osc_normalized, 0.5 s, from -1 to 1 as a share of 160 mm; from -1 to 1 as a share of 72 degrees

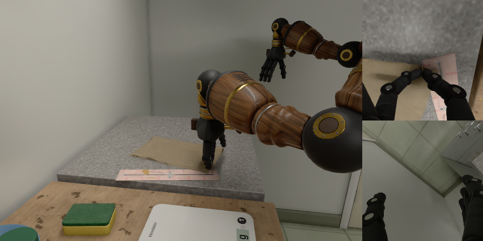R 699 -237 187, 0 0 -100, 0 100 0, 126, tips 0 -75 145, 23 74 147, 0 74 147, -23 74 147. L 434 410 25, 4 -6 -100, -59 81 -7, 0, tips 0 8 146, 23 -103 129, 0 -9 147, -23 -102 129. Camera -72 866 373, 78 -55 -31, -57 -82 0

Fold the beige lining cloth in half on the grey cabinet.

[0.000, 0.000, 0.000, 0.000, 0.000, 0.000, -1.00, 0.000, 0.000, 0.000, 0.000, 0.000, 0.000, 0.000, 0.000, 0.000, 0.000, 0.000, 0.000, 0.027, -0.010, 0.126, -0.010, -0.002, 0.000, 1.00, 0.000, -0.033, -0.016, 0.000, 0.038, 0.032, 0.000, 0.047, -0.022, 0.000, 0.035, 0.027]
